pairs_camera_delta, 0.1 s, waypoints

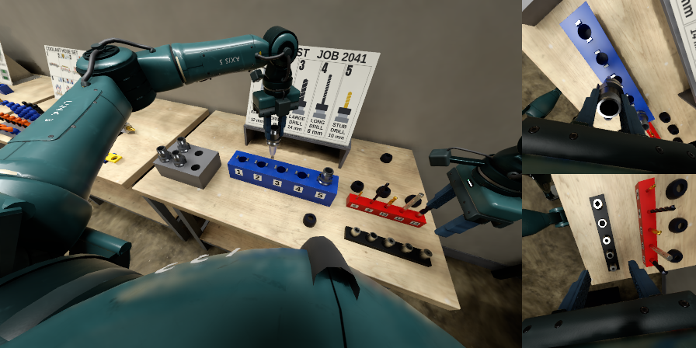R 386 93 376, 0 66 75, 35 -70 62, 60. L 39 -121 512, 0 67 75, 92 -30 26, 31. Base. Head 17 48. Camera 1333, 0 -66 -75

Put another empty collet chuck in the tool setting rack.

R: position x=+0 y=+0 z=+0 rotation rx=+0.0 ry=-0.4 rz=-0.5 | L: position x=+62 y=+13 z=-13 rotation rx=+0.3 ry=-0.1 rz=+0.1 grip=-31 | base forward=+1 left=+0 turn_left=+0.0
